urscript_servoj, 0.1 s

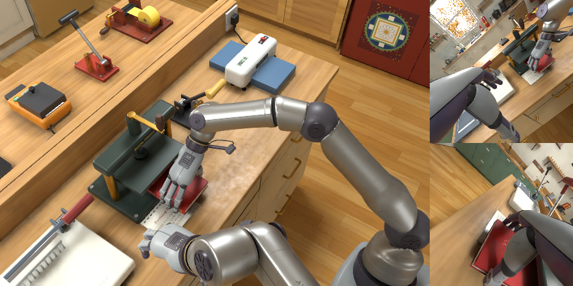R joints -10 47 65 17 57 -84, 606 -107 45, 10 -1 -100, 13 99 0, 106, tips 16 -14 135, 29 120 134, 5 118 137, -18 118 133. L joints -31 2 103 -32 52 26, 449 176 290, 0 0 -100, -97 23 0, 106, tips 17 12 136, 28 -115 137, 5 -116 138, -18 -116 134. Camera 238 449 1070, 28 -57 -77, -90 -44 0
servoj([-0.1721, 0.8195, 1.1379, 0.3030, 0.9931, -1.4698]) # right
rq_move(0) # right
set_thumb([0.016, -0.014, 0.135]) # right
set_index([0.029, 0.120, 0.134]) # right
set_middle([0.005, 0.118, 0.137]) # right
set_ring([-0.018, 0.118, 0.133]) # right
servoj([-0.5326, 0.0309, 1.7975, -0.5669, 0.9001, 0.4497]) # left
rq_move(0) # left
set_thumb([0.017, 0.012, 0.136]) # left
set_index([0.028, -0.115, 0.137]) # left
set_middle([0.005, -0.116, 0.138]) # left
set_ring([-0.018, -0.116, 0.134]) # left

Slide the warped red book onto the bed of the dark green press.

servoj([-0.1600, 0.8812, 1.0187, 0.2936, 1.0434, -1.4661]) # right
rq_move(11) # right
set_thumb([0.012, 0.012, 0.138]) # right
set_index([0.029, 0.104, 0.138]) # right
set_middle([0.005, 0.103, 0.139]) # right
set_ring([-0.017, 0.109, 0.135]) # right
servoj([-0.5319, 0.0309, 1.7967, -0.5649, 0.9006, 0.4480]) # left
